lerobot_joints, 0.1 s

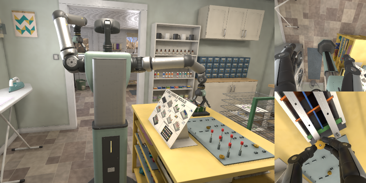R joints 71 118 -96 72 -70 15 161, 87 -809 947, 0 -1 -100, -43 -90 1, 16, tips 0 -17 144, 23 12 145, 0 17 146, -23 87 142. L joints 161 17 -145 85 -83 65 -142, 509 225 1363, 0 0 -100, 0 -100 0, 126, tips 0 76 145, 23 -74 147, 0 -74 147, -23 -74 147. Torso joints 786. Base. Camera -1123 62 1432, 94 -23 -26, -23 -97 3
{"right_j1.pos": 70.9, "right_j2.pos": 118.0, "right_j3.pos": -95.9, "right_j4.pos": 71.6, "right_j5.pos": -70.0, "right_j6.pos": 15.0, "right_j7.pos": 161.4, "right_grip.pos": 13, "right_thumb_x.pos": 0.0, "right_thumb_y.pos": -17.1, "right_thumb_z.pos": 144.3, "right_index_x.pos": 23.0, "right_index_y.pos": 12.5, "right_index_z.pos": 145.5, "right_middle_x.pos": 0.0, "right_middle_y.pos": 17.0, "right_middle_z.pos": 146.5, "right_ring_x.pos": -23.0, "right_ring_y.pos": 86.7, "right_ring_z.pos": 141.6, "left_j1.pos": 160.7, "left_j2.pos": 17.0, "left_j3.pos": -144.7, "left_j4.pos": 85.3, "left_j5.pos": -83.5, "left_j6.pos": 65.4, "left_j7.pos": -142.3, "left_grip.pos": 100, "left_thumb_x.pos": 0.0, "left_thumb_y.pos": 75.7, "left_thumb_z.pos": 144.9, "left_index_x.pos": 23.0, "left_index_y.pos": -74.1, "left_index_z.pos": 146.5, "left_middle_x.pos": 0.0, "left_middle_y.pos": -74.1, "left_middle_z.pos": 146.5, "left_ring_x.pos": -23.0, "left_ring_y.pos": -74.1, "left_ring_z.pos": 146.5, "t1.pos": 785.8, "forward.pos": 0.0, "left.pos": 0.0, "turn_left.pos": 0.0}

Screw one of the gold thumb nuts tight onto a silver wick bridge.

{"right_j1.pos": 70.2, "right_j2.pos": 117.9, "right_j3.pos": -95.7, "right_j4.pos": 71.4, "right_j5.pos": -69.8, "right_j6.pos": 15.4, "right_j7.pos": 159.5, "right_grip.pos": 14, "right_thumb_x.pos": 0.0, "right_thumb_y.pos": -18.1, "right_thumb_z.pos": 144.3, "right_index_x.pos": 23.0, "right_index_y.pos": 13.3, "right_index_z.pos": 145.4, "right_middle_x.pos": 0.0, "right_middle_y.pos": 17.8, "right_middle_z.pos": 146.3, "right_ring_x.pos": -23.0, "right_ring_y.pos": 88.2, "right_ring_z.pos": 140.8, "left_j1.pos": 160.7, "left_j2.pos": 17.0, "left_j3.pos": -144.7, "left_j4.pos": 85.3, "left_j5.pos": -83.5, "left_j6.pos": 65.4, "left_j7.pos": -142.3, "left_grip.pos": 100, "left_thumb_x.pos": 0.0, "left_thumb_y.pos": 75.7, "left_thumb_z.pos": 144.9, "left_index_x.pos": 23.0, "left_index_y.pos": -74.1, "left_index_z.pos": 146.5, "left_middle_x.pos": 0.0, "left_middle_y.pos": -74.1, "left_middle_z.pos": 146.5, "left_ring_x.pos": -23.0, "left_ring_y.pos": -74.1, "left_ring_z.pos": 146.5, "t1.pos": 785.8, "forward.pos": 0.2, "left.pos": 0.0, "turn_left.pos": 0.0}
